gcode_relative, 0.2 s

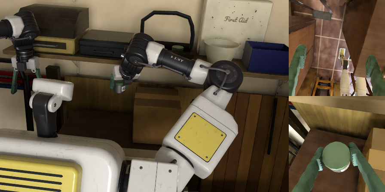R 629 -97 253, 67 31 -67, 42 -91 0, 47. L 592 291 188, 0 0 -100, 0 -100 0, 124. Camera -475 -285 743, 90 6 -44, 10 -99 6

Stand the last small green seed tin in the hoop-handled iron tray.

T1 G91 G1 X-11.1 Y-21.4 Z39.2 A0.2 B-0.2 C1.6 S37.0
